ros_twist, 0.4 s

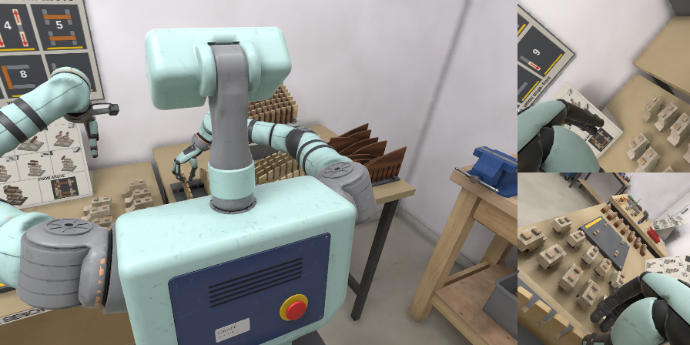R 582 -32 84, -1 4 -100, 6 100 4, 13, tips 13 26 105, 18 52 105, 3 52 106. L 537 203 263, 0 0 -100, -100 0 0, 81, tips 13 10 103, 18 -89 104, 3 -89 105. Base. Camera -317 132 658, 77 -36 -52, -40 -92 4

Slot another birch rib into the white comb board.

right_twist: {linear: {x: 0.001, y: -0.003, z: -0.002}, angular: {x: 0.00, y: 0.00, z: 0.00}}
right_gripper: {position: 0.013}
right_thumb: {thumb_x: 0.000, thumb_y: 0.000, thumb_z: 0.000}
right_index: {index_x: 0.000, index_y: 0.000, index_z: 0.000}
right_middle: {middle_x: 0.000, middle_y: 0.000, middle_z: 0.000}
left_twist: {linear: {x: 0.000, y: 0.000, z: 0.000}, angular: {x: 0.00, y: 0.00, z: 0.00}}
left_gripper: {position: 0.081}
left_thumb: {thumb_x: 0.000, thumb_y: 0.000, thumb_z: 0.000}
left_index: {index_x: 0.000, index_y: 0.000, index_z: 0.000}
left_middle: {middle_x: 0.000, middle_y: 0.000, middle_z: 0.000}
cmd_vel: {linear: {x: 0.000, y: 0.000}, angular: {z: 0.000}}
